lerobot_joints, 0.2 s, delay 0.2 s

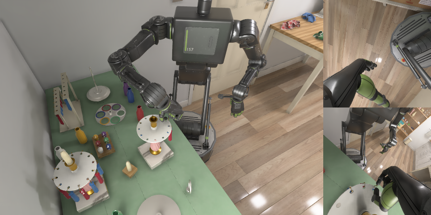R joints 82 27 -76 74 109 -98 -84, 484 -117 975, 8 -12 -99, -68 72 -14, 3, tips 17 33 106, 19 58 108, 7 45 62, -10 43 56, -22 41 51. L joints -32 31 -13 127 16 -103 33, 85 268 698, -78 7 -62, -62 -19 76, 96, tips 15 12 123, 21 -106 124, 4 -106 125, -13 -107 122, -28 -104 102. Torso joints 424. Base. Camera 1026 -65 1630, -68 -10 -73, -13 99 -1
{"right_j1.pos": 81.9, "right_j2.pos": 27.4, "right_j3.pos": -75.7, "right_j4.pos": 73.5, "right_j5.pos": 109.1, "right_j6.pos": -97.7, "right_j7.pos": -84.0, "right_grip.pos": 4, "right_thumb_x.pos": 17.5, "right_thumb_y.pos": 33.3, "right_thumb_z.pos": 106.4, "right_index_x.pos": 18.6, "right_index_y.pos": 58.1, "right_index_z.pos": 108.3, "right_middle_x.pos": 6.5, "right_middle_y.pos": 45.3, "right_middle_z.pos": 62.3, "right_ring_x.pos": -10.3, "right_ring_y.pos": 42.8, "right_ring_z.pos": 55.8, "right_little_x.pos": -21.5, "right_little_y.pos": 41.4, "right_little_z.pos": 51.2, "left_j1.pos": -32.4, "left_j2.pos": 31.4, "left_j3.pos": -13.3, "left_j4.pos": 126.8, "left_j5.pos": 15.8, "left_j6.pos": -103.5, "left_j7.pos": 33.4, "left_grip.pos": 100, "left_thumb_x.pos": 15.1, "left_thumb_y.pos": 12.0, "left_thumb_z.pos": 123.1, "left_index_x.pos": 21.1, "left_index_y.pos": -105.7, "left_index_z.pos": 124.2, "left_middle_x.pos": 4.0, "left_middle_y.pos": -106.2, "left_middle_z.pos": 125.3, "left_ring_x.pos": -12.5, "left_ring_y.pos": -106.9, "left_ring_z.pos": 121.5, "left_little_x.pos": -28.1, "left_little_y.pos": -104.4, "left_little_z.pos": 102.2, "t1.pos": 423.6, "forward.pos": 0.0, "left.pos": 0.0, "turn_left.pos": 0.0}

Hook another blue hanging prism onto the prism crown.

{"right_j1.pos": 81.5, "right_j2.pos": 27.3, "right_j3.pos": -76.5, "right_j4.pos": 73.0, "right_j5.pos": 108.9, "right_j6.pos": -96.8, "right_j7.pos": -84.9, "right_grip.pos": 0, "right_thumb_x.pos": 17.3, "right_thumb_y.pos": 36.1, "right_thumb_z.pos": 104.3, "right_index_x.pos": 19.3, "right_index_y.pos": 53.9, "right_index_z.pos": 106.1, "right_middle_x.pos": 6.6, "right_middle_y.pos": 44.6, "right_middle_z.pos": 63.0, "right_ring_x.pos": -10.4, "right_ring_y.pos": 43.2, "right_ring_z.pos": 55.3, "right_little_x.pos": -21.2, "right_little_y.pos": 41.0, "right_little_z.pos": 51.9, "left_j1.pos": -32.4, "left_j2.pos": 31.4, "left_j3.pos": -13.4, "left_j4.pos": 126.5, "left_j5.pos": 15.7, "left_j6.pos": -103.2, "left_j7.pos": 33.3, "left_grip.pos": 100, "left_thumb_x.pos": 15.1, "left_thumb_y.pos": 12.0, "left_thumb_z.pos": 123.1, "left_index_x.pos": 21.1, "left_index_y.pos": -105.6, "left_index_z.pos": 124.2, "left_middle_x.pos": 4.0, "left_middle_y.pos": -106.2, "left_middle_z.pos": 125.3, "left_ring_x.pos": -12.5, "left_ring_y.pos": -106.9, "left_ring_z.pos": 121.5, "left_little_x.pos": -28.1, "left_little_y.pos": -104.4, "left_little_z.pos": 102.2, "t1.pos": 425.2, "forward.pos": 0.0, "left.pos": 0.0, "turn_left.pos": 0.0}
